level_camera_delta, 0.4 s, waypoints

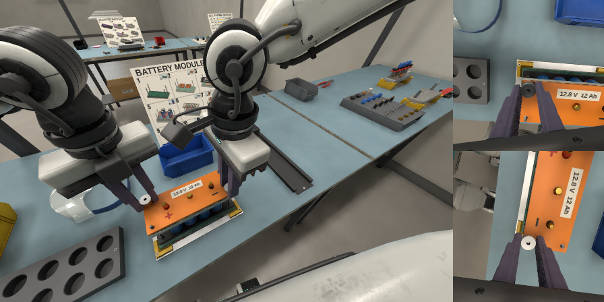R 6 303 186, -2 100 0, -51 -1 86, 24. L -175 306 154, 2 100 -1, 75 -1 66, 23. Base. Camera 426, 0 71 70, 100 0 0

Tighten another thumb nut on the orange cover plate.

R501501501499552498515 L496500502501552502515 B500500500
